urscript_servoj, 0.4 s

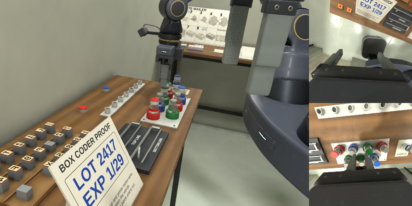R joints -11 30 -13 117 -24 36 33, 402 -211 93, 0 0 -100, -23 -97 0, 24. L joints -19 -5 -19 113 -23 74 7, 329 292 282, 0 0 -100, 0 -100 0, 110. Torso joints 530. Camera 425 597 353, 0 -92 -38, -100 -4 9
servoj([-0.1969, 0.5227, -0.2263, 2.0356, -0.4177, 0.6326, 0.5784]) # right
rq_move(199) # right
servoj([-0.3335, -0.0942, -0.3350, 1.9672, -0.3992, 1.2870, 0.1177]) # left
rq_move(0) # left
set_torso([0.530])

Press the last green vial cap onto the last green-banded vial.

servoj([-0.3489, 0.5444, -0.2241, 2.1011, -0.4180, 0.6014, 0.7447]) # right
rq_move(218) # right
